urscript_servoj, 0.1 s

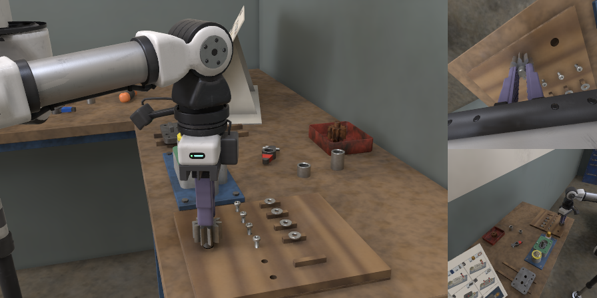R joints 109 98 -79 128 -76 94 -142, 503 -257 69, 0 0 -100, 32 95 0, 13. Torso joints 482. Base. Camera 400 -822 383, 21 91 -36, 97 -24 -3
servoj([1.9082, 1.7105, -1.3710, 2.2330, -1.3348, 1.6438, -2.4704])
rq_move(224)
set_torso([0.482])
set_base([0.000, 0.000, 0.0000])

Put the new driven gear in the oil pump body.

servoj([1.9080, 1.7194, -1.3527, 2.2275, -1.3178, 1.6530, -2.4720])
rq_move(254)
set_base([0.000, 0.000, 0.0001])
